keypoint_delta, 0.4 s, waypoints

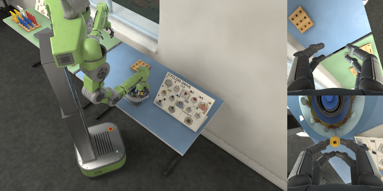R 38 1318 1061, 0 100 -1, 91 0 42, 20, tips 18 -18 146, 18 18 146, -18 6 142, -18 -6 142. L -269 1112 1521, 1 100 0, -96 1 -28, 56, tips 19 36 146, 18 -36 146, -18 -36 146, -18 36 146. Base. Camera 1462, 3 78 63, 100 -4 0

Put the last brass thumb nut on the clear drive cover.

R501500501512500504485501495t500504499i500494498m500497499r500502499 L501500500496500499504500501t500500500i500500500m500500500r500500500 B500500500
